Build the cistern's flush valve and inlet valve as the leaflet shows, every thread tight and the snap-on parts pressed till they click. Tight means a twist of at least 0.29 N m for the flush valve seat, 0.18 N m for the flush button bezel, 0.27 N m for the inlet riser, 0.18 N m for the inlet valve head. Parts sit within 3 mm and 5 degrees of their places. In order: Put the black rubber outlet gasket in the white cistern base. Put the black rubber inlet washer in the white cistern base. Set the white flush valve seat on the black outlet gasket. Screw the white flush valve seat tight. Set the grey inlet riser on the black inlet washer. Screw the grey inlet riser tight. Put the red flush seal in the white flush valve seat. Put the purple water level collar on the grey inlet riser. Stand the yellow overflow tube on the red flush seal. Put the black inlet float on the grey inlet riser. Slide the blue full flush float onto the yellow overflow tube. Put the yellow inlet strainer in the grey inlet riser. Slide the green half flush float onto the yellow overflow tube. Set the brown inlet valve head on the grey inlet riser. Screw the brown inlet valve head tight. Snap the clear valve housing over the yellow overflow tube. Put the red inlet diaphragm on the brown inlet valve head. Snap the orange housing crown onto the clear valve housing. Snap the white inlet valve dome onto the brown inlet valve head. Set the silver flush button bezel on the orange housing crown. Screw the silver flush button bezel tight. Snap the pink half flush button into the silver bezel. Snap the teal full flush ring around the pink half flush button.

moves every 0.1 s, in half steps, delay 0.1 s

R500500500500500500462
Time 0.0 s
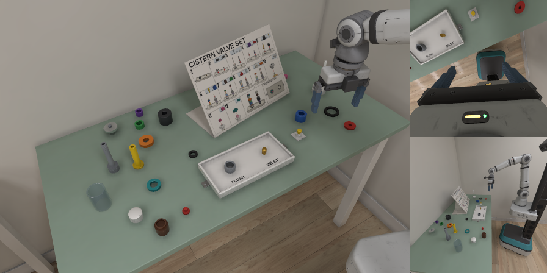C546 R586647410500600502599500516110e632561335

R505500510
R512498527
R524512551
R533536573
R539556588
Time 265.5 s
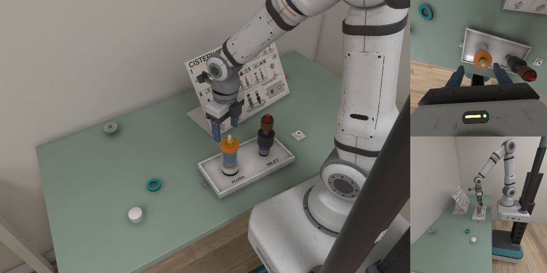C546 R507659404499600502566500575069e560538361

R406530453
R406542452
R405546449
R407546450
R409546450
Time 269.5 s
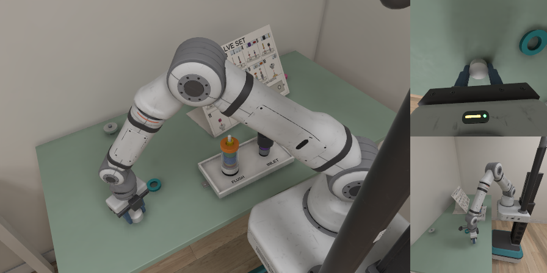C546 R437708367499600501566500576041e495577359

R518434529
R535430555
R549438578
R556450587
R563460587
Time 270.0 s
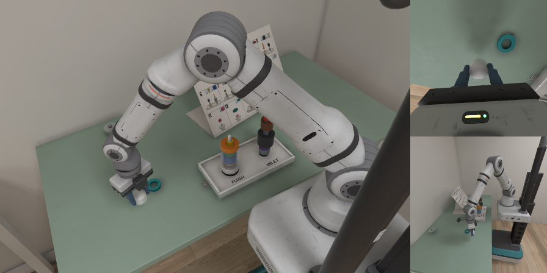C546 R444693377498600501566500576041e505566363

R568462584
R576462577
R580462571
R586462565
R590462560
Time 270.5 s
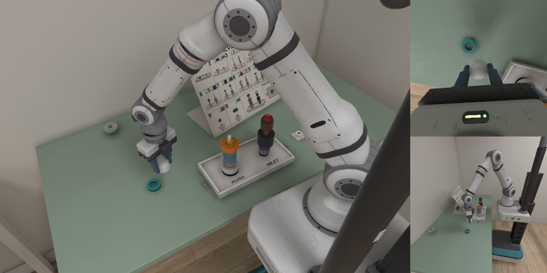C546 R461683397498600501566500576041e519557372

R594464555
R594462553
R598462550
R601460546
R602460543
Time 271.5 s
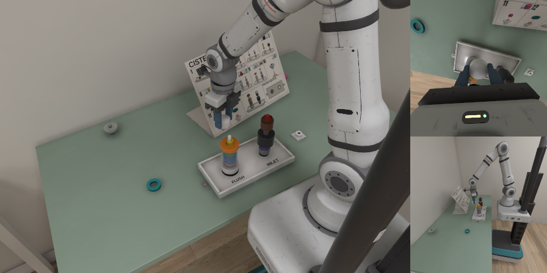C546 R511663422498600501566501576041e555541371

R606460508
R606462498
R595478492
R576498491
R545522495
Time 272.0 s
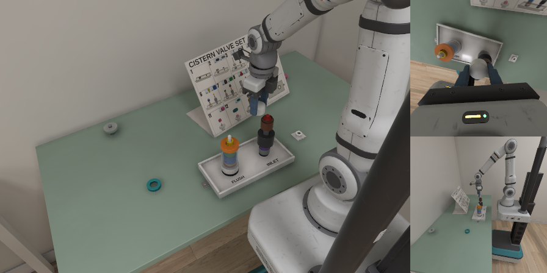C546 R537655423498600501566500575041e570537359

R517534499
R502526501
R497510501
hold
hold
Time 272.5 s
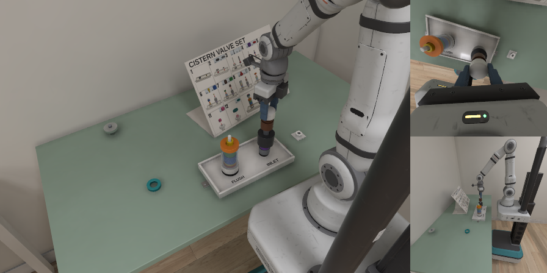C546 R543660423499600501565500576041e570537361

hold
hold
R502502501
R501504503
R501506503
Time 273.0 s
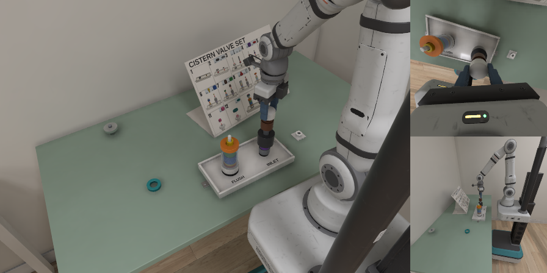C546 R543660423499600501566500576041e570537361

R499506502
R500510500
R500512500
hold
R500504500
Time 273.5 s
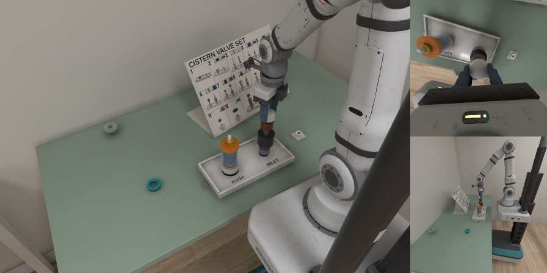C546 R543662423499600501566500576041e569538363

R501506498
R501512498
hold
hold
R503504499
hold
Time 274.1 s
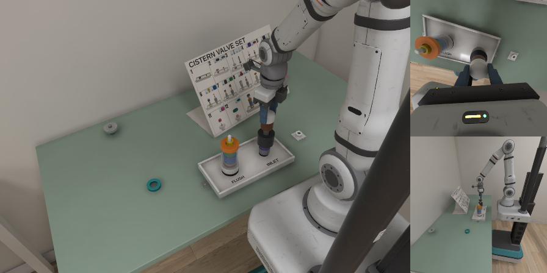C546 R543664423498600502566500576041e568538364

R500500500500500500500
hold
hold
hold
R500500500500500500514
R500500500500500500512
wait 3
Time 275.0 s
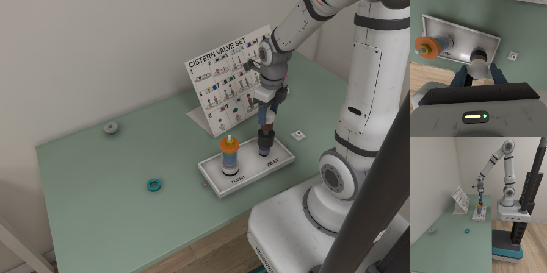C546 R543664423499600501566500576055e568538364

hold
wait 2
R503484499
R503470499
R503462499
R500466500
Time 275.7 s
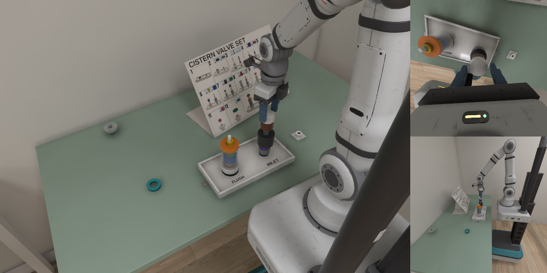C546 R543660423499600502566500576053e569537362

R499478502
hold
hold
R500500500
B501500500
B507500503
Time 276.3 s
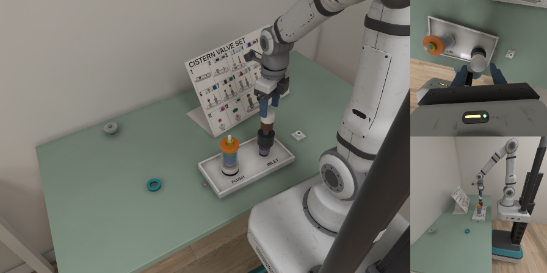C546 R543656423499600502566500576053e571537358

R500500500 B519500509
B529500515
B532501519
B528500520
B518501515
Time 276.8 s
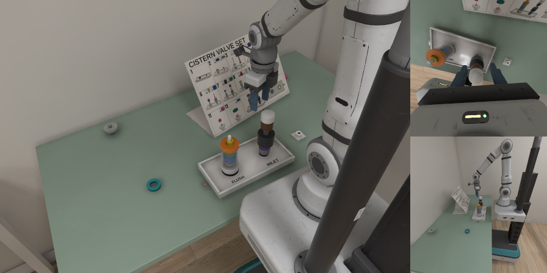C546 R536656433499600501564500577053e566537367

hold
hold
hold
hold
hold
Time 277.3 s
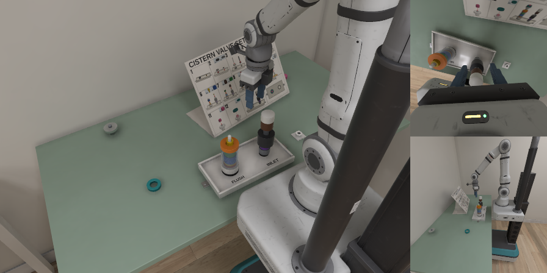C546 R534656435499600501563500578053e564537371

hold
hold
hold
R482492503502500501515 B500500500
R462486509501498503500
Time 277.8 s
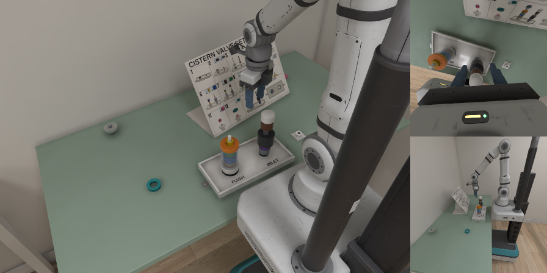C546 R534656435499600501563500578053e564537371

R430496516503498505500
R407512521503498505500
R394524523503496505500
R390526524505496506500
R392528525505498506500
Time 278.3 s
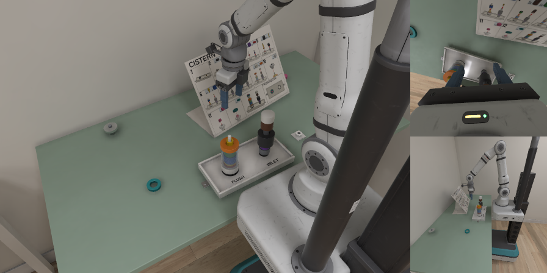C546 R513658439495600504561500580068e557538378

R392528525505498506500
R392530525505498506500
R392528523505496506500
R392526525505496506500
R391526526502498507500
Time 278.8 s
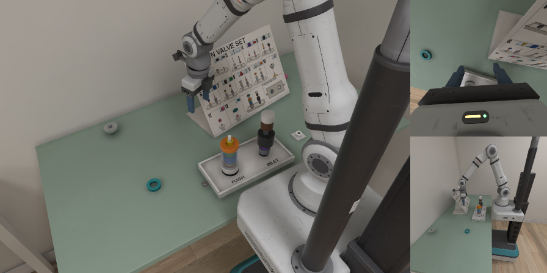C546 R486665445492599507559499581068e540545390

R391528526502498507500
R392528525505498506500
R392528523505496506500
R392528525505496506500
R393528527504498508500
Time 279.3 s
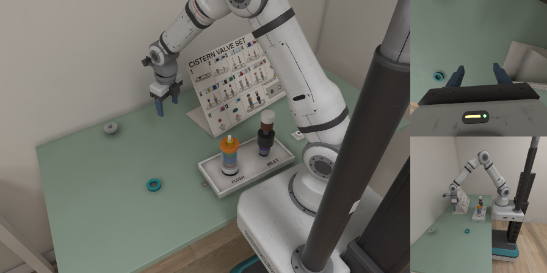C546 R458672451487599509557499582068e523556399

R391526526504498508500
R392526525505496506500
R392528523505496506500
R392530523505498506500
R392530523504498508500
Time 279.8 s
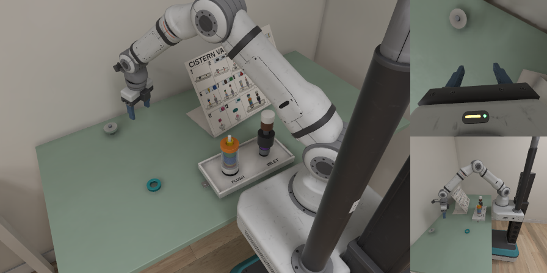C546 R430679457483598512555499584068e506571405

R392530525504498508500
R394534525502496507500
R398542524505496506500
R409550522505498506500
R437550514505498506500
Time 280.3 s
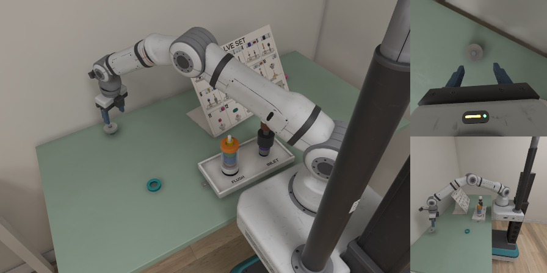C546 R404688463478597514553499585068e490595409

R465542510503498505500
R487524507
hold
hold
hold
